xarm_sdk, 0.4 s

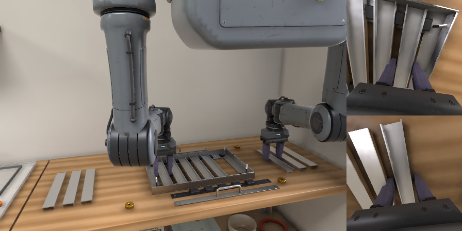R 392 -314 13, 0 0 -100, -4 100 0, 48. L 371 146 20, 0 0 -100, -5 100 0, 40. Base. Camera -473 260 458, 95 -18 -26, -19 -98 -3
right.set_servo_cartesian([392.3, -314.2, 13.4, -180.0, 0.0, -177.5])
right.set_gripper_position(434)
left.set_servo_cartesian([370.7, 146.2, 19.8, 179.9, 0.0, -177.3])
left.set_gripper_position(364)
base.move(0.0, 0.0, 0.0)

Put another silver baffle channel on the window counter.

right.set_servo_cartesian([392.3, -314.0, 13.6, -180.1, -0.1, -177.5])
right.set_gripper_position(362)
left.set_servo_cartesian([370.6, 146.1, 20.0, 179.9, 0.0, -177.3])
left.set_gripper_position(274)
base.move(0.0, 0.2, 0.0)
